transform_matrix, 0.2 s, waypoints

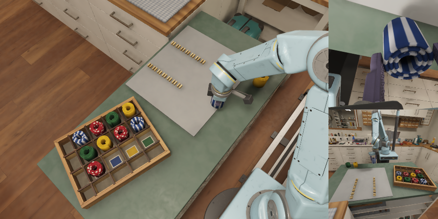R 420 -188 144, 0 -1 -100, 48 -88 1, 53. Base. Camera 259 210 910, 34 -29 -89, -75 -66 -7
matrix: 0.878 0.478 0.000 0.420 0.478 -0.878 -0.012 -0.188 -0.006 0.011 -1.000 0.144; gripper: 0.053
base: 0.000 0.000 0.000

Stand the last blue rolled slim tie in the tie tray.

matrix: 0.878 0.478 0.001 0.437 0.478 -0.878 -0.011 -0.145 -0.004 0.010 -1.000 0.144; gripper: 0.047
